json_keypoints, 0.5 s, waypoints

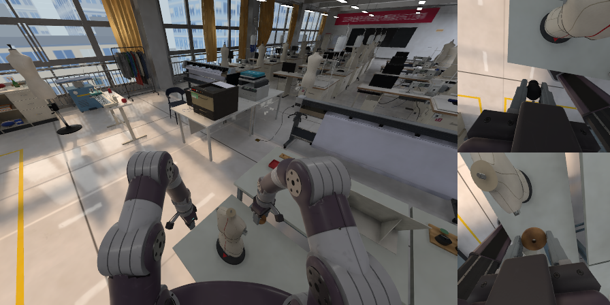R 401 -134 514, -1 -1 -100, 63 -78 0, 50. L 401 204 433, 0 0 -100, -67 -74 0, 28. Base. Camera 29 3 1176, 79 2 -61, 3 -100 0
{"right": {"points": [401.7, -133.1, 633.5, 378.9, -106.9, 513.4, 423.2, -161.3, 513.6]}, "left": {"points": [401.0, 204.5, 553.3, 385.1, 186.3, 433.4, 417.0, 221.9, 433.3]}, "base": [0.0, 0.0, 0.000]}

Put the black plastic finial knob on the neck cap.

{"right": {"points": [417.5, -43.8, 630.7, 393.9, -25.3, 510.6, 441.6, -63.6, 510.9]}, "left": {"points": [522.2, 196.7, 640.2, 509.3, 182.8, 520.1, 535.1, 211.7, 520.2]}, "base": [0.0, -0.1, 0.000]}
